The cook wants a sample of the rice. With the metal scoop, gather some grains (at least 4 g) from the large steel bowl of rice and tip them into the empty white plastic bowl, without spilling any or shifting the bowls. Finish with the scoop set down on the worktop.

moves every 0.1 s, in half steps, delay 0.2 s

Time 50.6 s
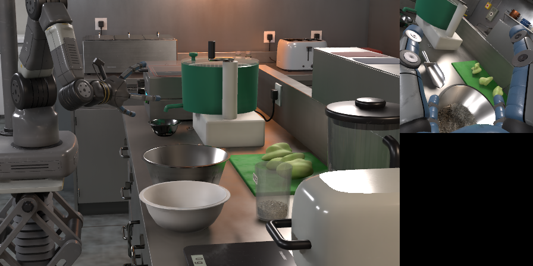C513 R457576703559507580577524441126t500427623i572500623m500572623r428500623e400517690

R500498500
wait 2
Re494506509
R497496499e490512514
Re488514518
Re488516518
Re488520518
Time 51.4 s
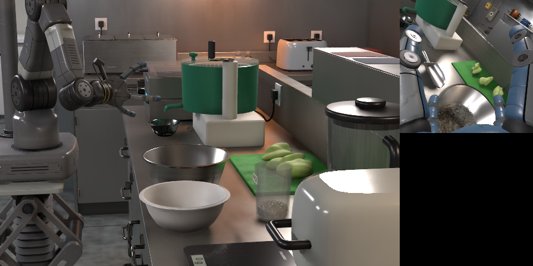C513 R457576703559507580577524441126t500427623i572500623m500572623r428500623e399519691

Re486522522
Re484526523
Re484530523
Re484530523
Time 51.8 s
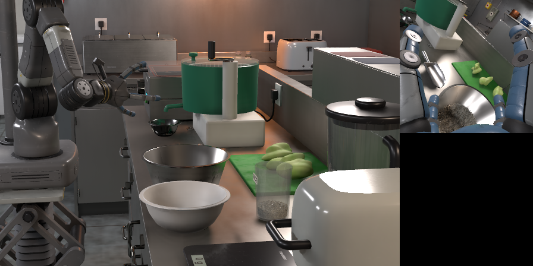C513 R457576703559507580577524441126t500427623i572500623m500572623r428500623e396523695

R501498497e486532522
R501498497e486534522
Re486534522
Re486534522
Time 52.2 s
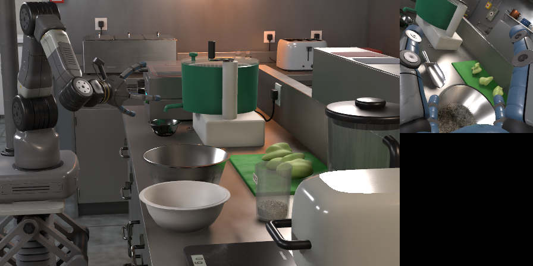C513 R457576703559507580577524441126t500427623i572500623m500572623r428500623e393529700

Re486536519
Re488536518
Re489536517
Re488536515
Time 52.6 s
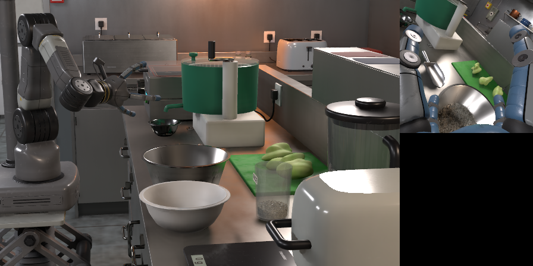C513 R457576703559507581577524441126t500427623i572500623m500572623r428500623e390537705

Re490534514
Re492530510
R500500500e496524508
Re496518505
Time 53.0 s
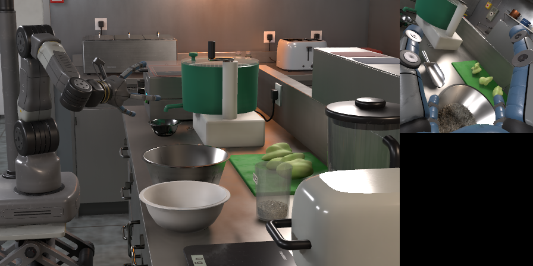C513 R457576703559507581577524441126t500427623i572500623m500572623r428500623e387545708

R499500498
Re498510501
hold
hold
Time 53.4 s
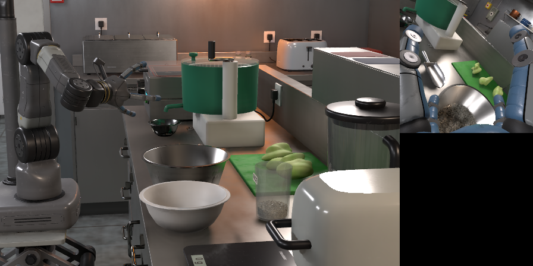C513 R457576703559507581577524442126t500427623i572500623m500572623r428500623e386549709

hold
hold
R503506515494502502500t500502500i498500500m500498500r502500500
R507510532487502502500t500512500i488500500m500488500r512500500
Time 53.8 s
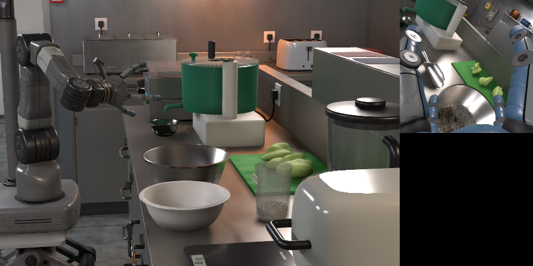C513 R457576703559507581578524442126t500427623i572500623m500572623r428500623e386550709

R508514548479502504500
R510518558474502505500t500510499i489500499m500489499r511500499
R512518569470502506500t500507499i490500499m500490499r510500499
R514516575467504508500t500506500i489500500m500489500r511500500
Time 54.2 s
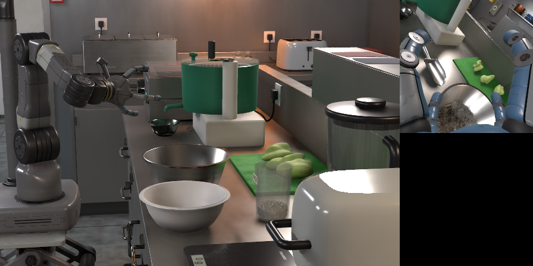C513 R458578709560515579576520438112t500437624i563500624m500563624r437500624e383550714

R513516578464504507500t500505500i488500500m500488500r512500500
R513516580464502507500t500506500i488500500m500488500r512500500
R515518579464502507500t500507500i488500500m500488500r512500500
R515520579464504507500t500508500i488500500m500488500r512500500
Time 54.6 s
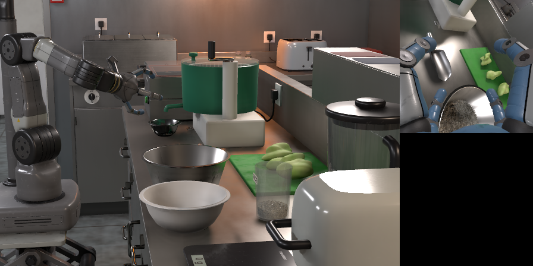C513 R462583726560537571574507433092t500445623i551500623m500551623r449500623e371551722

R515526579466504506500t500509500i488500500m500488500r512500500
R516532578466504506500t500509500i495500500m500495500r505500500
R517540575466504506500t500511500i495500500m500495500r505500500
R516546574467502505500t500512500i496500500m500496500r504500500
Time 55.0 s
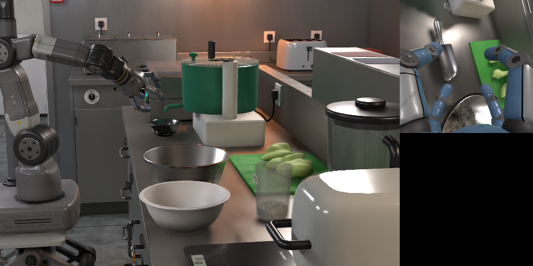C513 R465589744559558557573493432070t500454623i537500623m500537623r463500623e363552716

R513554570472502504500t500503499i492500498m500492498r508500498
R512562569474502505500t500513496i477500492m500477492r523500492
R512564564474502505500t500505499i494500498m500494498r506500498
R510566558476502504500t500515496i484500494m500484494r516500494
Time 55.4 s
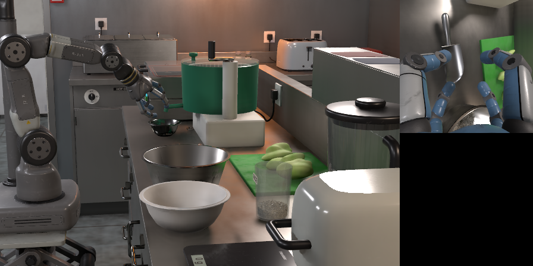C513 R468600760557572539571479433052t500466623i531500623m500531623r469500623e373551711

R508564552479500504500t500497502i512500504m500512504r488500504
R507556543483500504500
R506546530487502502500
R503534522491502501500
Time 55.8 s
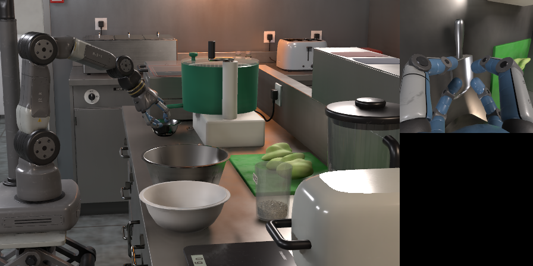C513 R470615773555580524572470437028t500477620i518500619m500518619r482500619e387550719

R499516510496500501500
R500502500
hold
hold
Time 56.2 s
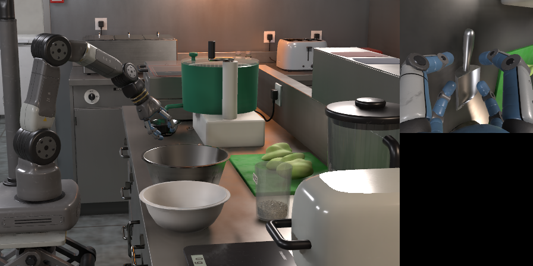C513 R471623779554583516571465439048t500469623i531500623m500531623r469500623e394552725

R499498498
hold
R498496497
hold
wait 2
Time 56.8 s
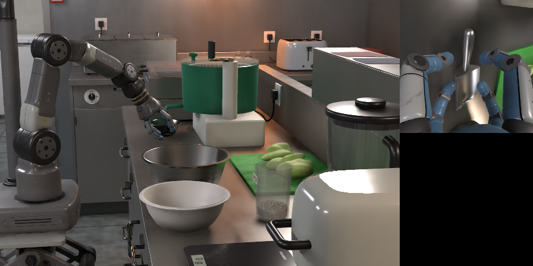C513 R471623778554582517572465439048t500469623i531500623m500531623r469500623e394551725

R506508498
R513518501
R521528506498502501500
R526536507
R529540507
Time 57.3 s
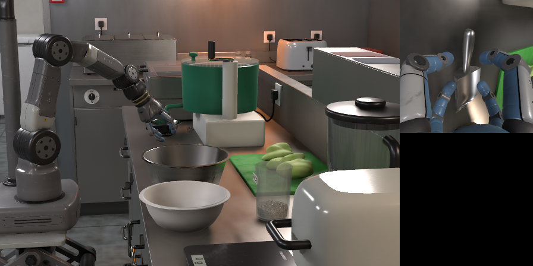C513 R473625779554583517572465439048t500469623i531500623m500531623r469500623e395552726

R528538506
R522530504
R517524503
R513516501499502498500
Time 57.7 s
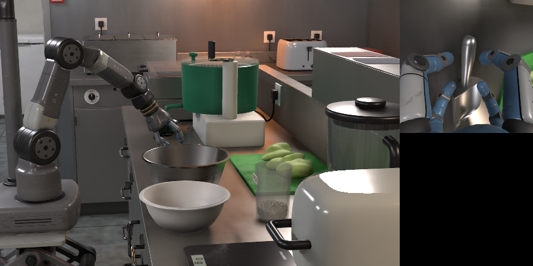C513 R479634781554583515571465439048t500469623i531500623m500531623r469500623e402555732

R509510499
hold
hold
R498498497
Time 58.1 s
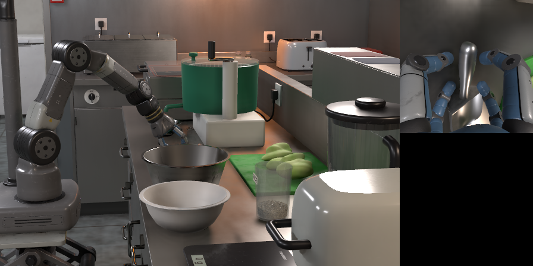C513 R482639782554583514570465439048t500469623i531500623m500531623r469500623e406557735

hold
R499498498t500504500i495500500m500495500r505500500
hold
Rt500504500
Rt500504500i495500500m500495500r505500500
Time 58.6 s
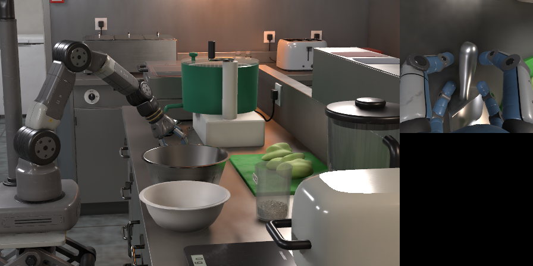C513 R483639781554583514570464438045t500471623i529500623m500529623r471500623e406557735

Rt500504500i495500500m500495500r505500500
Rt500504500i495500500m500495500r505500500
Rt500504500i495500500m500495500r505500500
Rt500504500i500500499m500495500r501500500
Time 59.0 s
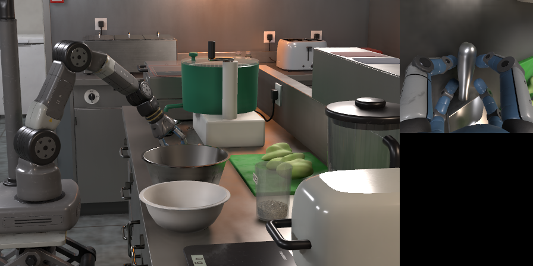C513 R483639781554583514570465438034t500476623i524500623m500524623r476500623e406557735

Rt500499500m500495500
Rm500495500r499500500
Rm500495500
Rt500507498i492500498m500493497r509500497
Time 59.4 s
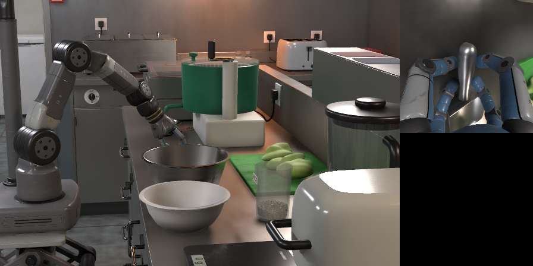C513 R483639781554583514570465438028t500477623i524500623m500519623r477500623e406557735

Rt500514495i484500494m500486492r518500492
Rt500516494i481500492m500482490r521500490
Rt500514494m500482490
Ri483500492
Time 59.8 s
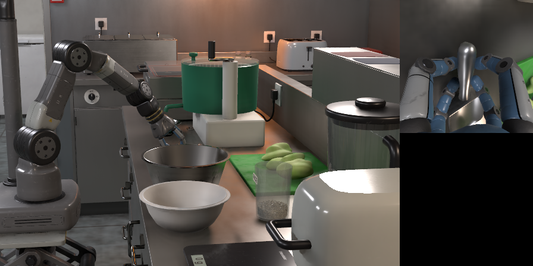C513 R483639781554583514570465438024t500479623i521500622m500516623r480500623e406557735

Rt500514493m500482489r519499490
Ri482500491r520499490
Rt500515493r520499490
Rm500481489r520499489
Ri481499491r521499489
